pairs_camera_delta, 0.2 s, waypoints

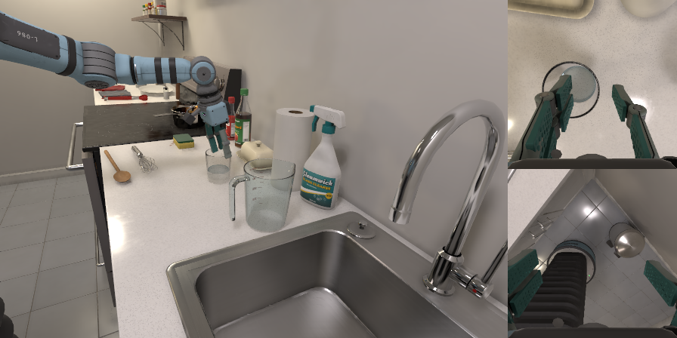R -139 225 -17, -5 91 41, -30 38 -87, 120. L -94 -61 861, 15 81 56, 54 40 -74, 50. Camera 420, 5 -91 -41

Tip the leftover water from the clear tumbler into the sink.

R: position x=+0 y=+0 z=+0 | L: position x=-1 y=+17 z=+8 rotation rx=+0.2 ry=-0.1 rz=+0.2
